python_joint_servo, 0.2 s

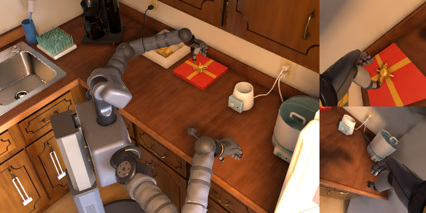R joints 124 81 -97 132 -97 69 -139, 458 -251 173, 15 3 -99, 96 24 15, 25, tips 15 27 125, 21 67 126, 4 67 125, -13 67 122, -28 69 110. L joints 97 53 -86 72 65 -73 44, 693 444 100, 1 0 -100, -92 -40 0, 66, tips 15 -6 124, 21 -87 125, 4 -87 125, -12 -88 122, -28 -89 109. Torso joints 630. Camera -78 -1015 1381, 24 67 -71, 92 -38 -5
right.servo_j([2.159, 1.414, -1.685, 2.310, -1.696, 1.212, -2.417])
right.gripper.move(0.025)
right.move_thumb(0.015, 0.027, 0.125)
right.move_index(0.021, 0.067, 0.126)
right.move_middle(0.004, 0.067, 0.125)
right.move_ring(-0.013, 0.067, 0.122)
right.move_little(-0.028, 0.069, 0.110)
left.servo_j([1.699, 0.927, -1.494, 1.254, 1.132, -1.274, 0.760])
left.gripper.move(0.066)
left.move_thumb(0.015, -0.006, 0.124)
left.move_index(0.021, -0.087, 0.125)
left.move_middle(0.004, -0.087, 0.125)
left.move_ring(-0.012, -0.088, 0.122)
left.move_little(-0.028, -0.089, 0.109)
torso.move(0.630)

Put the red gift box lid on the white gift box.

right.servo_j([2.159, 1.415, -1.685, 2.311, -1.696, 1.211, -2.417])
right.gripper.move(0.026)
left.servo_j([1.678, 0.914, -1.496, 1.260, 1.117, -1.260, 0.789])
left.gripper.move(0.065)
left.move_index(0.021, -0.087, 0.126)
